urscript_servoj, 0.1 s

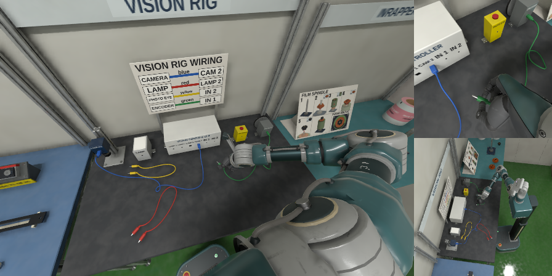R joints 27 76 -67 120 36 -52 142, 407 -264 61, 23 58 -78, 32 -80 -51, 1, tips 18 34 106, 19 57 108, 7 44 65, -10 42 57, -22 41 52. Torso joints 843. Base. Camera 120 -42 710, 57 -30 -77, -47 -88 0
servoj([0.4765, 1.3345, -1.1690, 2.0894, 0.6257, -0.9110, 2.4744])
rq_move(252)
set_thumb([0.018, 0.034, 0.106])
set_index([0.019, 0.057, 0.108])
set_middle([0.007, 0.044, 0.065])
set_ring([-0.010, 0.042, 0.057])
set_little([-0.022, 0.041, 0.052])
set_torso([0.843])
set_base([0.000, 0.000, 0.0000])

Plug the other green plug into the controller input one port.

servoj([0.5091, 1.2693, -1.1377, 2.0224, 0.7148, -0.9779, 2.5241])
rq_move(255)
set_thumb([0.018, 0.038, 0.104])
set_index([0.019, 0.052, 0.106])
set_ring([-0.010, 0.042, 0.058])
set_little([-0.021, 0.041, 0.052])
set_base([0.000, 0.000, 0.0002])
